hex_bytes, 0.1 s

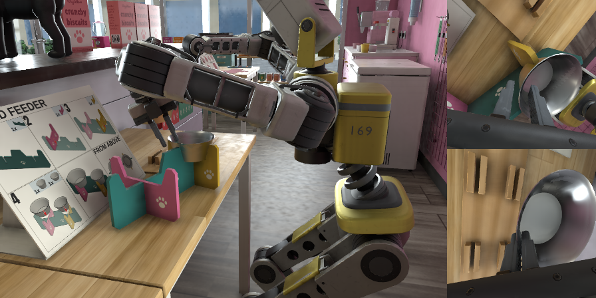R -172 241 1204, -37 93 -7, -91 -37 -16, 4. L -147 272 917, 36 93 10, 90 -38 20, 24. Base. Camera 408, -1 31 95, 100 2 0

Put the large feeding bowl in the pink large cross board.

800800800800800800FFF7F5807716800800800C89800800800
